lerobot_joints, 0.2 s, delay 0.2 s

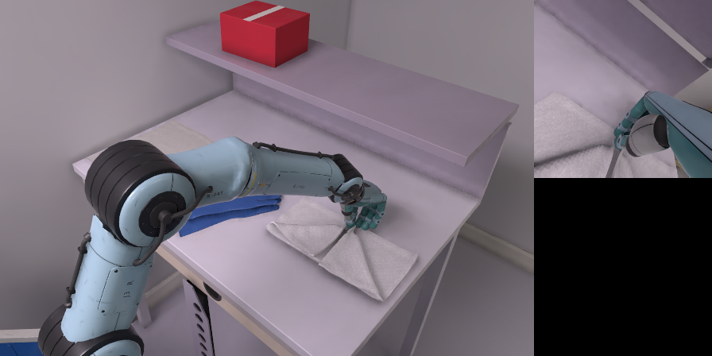R joints -39 -8 27 101 16 21 -21, 703 412 32, 4 4 -100, 68 73 6, 0, tips 18 49 149, 25 64 150, 4 62 149, -15 59 145, -33 62 131. Camera 457 -380 788, 3 79 -61, 100 -4 0
{"j1.pos": -38.8, "j2.pos": -8.2, "j3.pos": 27.1, "j4.pos": 101.0, "j5.pos": 15.6, "j6.pos": 20.9, "j7.pos": -21.0, "grip.pos": 0, "thumb_x.pos": 17.8, "thumb_y.pos": 48.8, "thumb_z.pos": 148.8, "index_x.pos": 25.3, "index_y.pos": 63.9, "index_z.pos": 150.4, "middle_x.pos": 4.3, "middle_y.pos": 61.5, "middle_z.pos": 149.0, "ring_x.pos": -14.9, "ring_y.pos": 59.0, "ring_z.pos": 145.0, "little_x.pos": -33.3, "little_y.pos": 61.6, "little_z.pos": 130.6}

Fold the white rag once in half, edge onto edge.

{"j1.pos": -38.8, "j2.pos": -8.2, "j3.pos": 27.0, "j4.pos": 100.9, "j5.pos": 15.5, "j6.pos": 21.0, "j7.pos": -20.9, "grip.pos": 43, "thumb_x.pos": 17.7, "thumb_y.pos": 20.6, "thumb_z.pos": 148.4, "index_x.pos": 24.9, "index_y.pos": 88.7, "index_z.pos": 149.3, "middle_x.pos": 4.9, "middle_y.pos": 88.9, "middle_z.pos": 149.2, "ring_x.pos": -15.0, "ring_y.pos": 90.9, "ring_z.pos": 144.9, "little_x.pos": -32.7, "little_y.pos": 91.3, "little_z.pos": 129.8}
